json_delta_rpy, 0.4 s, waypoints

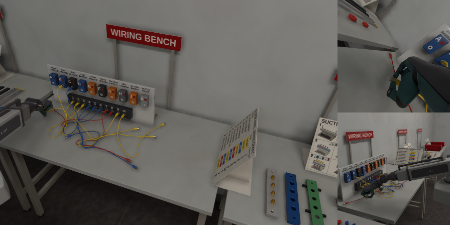R 603 393 30, 25 7 -97, 68 70 22, 0, tips 18 35 104, 19 59 104, 7 32 72, -8 28 65, -17 31 57. Base. Camera -71 -984 1047, 68 44 -58, 58 -81 6

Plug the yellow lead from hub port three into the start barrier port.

{"arm": {"position": {"x": -2.8, "y": -0.4, "z": 25.0}, "thumb": {"thumb_x": 0.5, "thumb_y": 1.9, "thumb_z": -2.3}, "index": {"index_x": 1.0, "index_y": -6.2, "index_z": -3.3}, "middle": {"middle_x": 0.0, "middle_y": 0.5, "middle_z": -1.1}, "ring": {"ring_x": -0.6, "ring_y": 0.5, "ring_z": -1.6}, "little": {"little_x": 0.4, "little_y": 0.3, "little_z": 0.7}}}
